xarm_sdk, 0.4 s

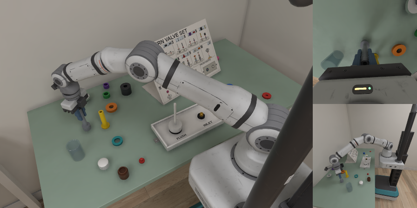R 592 484 891, 0 0 -100, 67 -74 0, 18. Base. Camera -195 442 1627, 66 -27 -70, -43 -90 -7
arm.set_servo_cartesian([592.5, 484.0, 891.3, 179.8, -0.1, 42.3])
arm.set_gripper_position(140)
base.move(0.0, 0.0, 0.0)

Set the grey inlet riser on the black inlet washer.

arm.set_servo_cartesian([583.7, 465.8, 972.6, 179.8, -0.2, 45.1])
arm.set_gripper_position(0)
base.move(-0.1, 0.0, 0.0)
